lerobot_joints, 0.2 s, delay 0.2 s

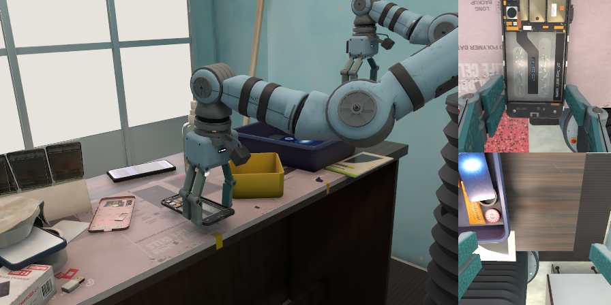R joints 70 0 46 0 -115 0, 553 -212 936, 0 0 -100, 0 -100 0, 120. L joints 42 31 60 25 -98 -15, 483 436 803, 12 0 -99, -1 -100 0, 72. Torso joints 298. Camera -60 879 1120, 71 -65 -29, -68 -73 -4
{"right_j1.pos": 69.7, "right_j2.pos": 0.0, "right_j3.pos": 45.6, "right_j4.pos": 0.0, "right_j5.pos": -115.2, "right_j6.pos": 0.0, "right_grip.pos": 100, "left_j1.pos": 41.8, "left_j2.pos": 30.8, "left_j3.pos": 59.9, "left_j4.pos": 25.1, "left_j5.pos": -98.0, "left_j6.pos": -15.5, "left_grip.pos": 60, "t1.pos": 297.7}

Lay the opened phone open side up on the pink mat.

{"right_j1.pos": 69.7, "right_j2.pos": 0.0, "right_j3.pos": 45.6, "right_j4.pos": 0.0, "right_j5.pos": -115.3, "right_j6.pos": 0.0, "right_grip.pos": 100, "left_j1.pos": 53.2, "left_j2.pos": 30.7, "left_j3.pos": 33.4, "left_j4.pos": 20.0, "left_j5.pos": -82.9, "left_j6.pos": -25.6, "left_grip.pos": 51, "t1.pos": 297.7}
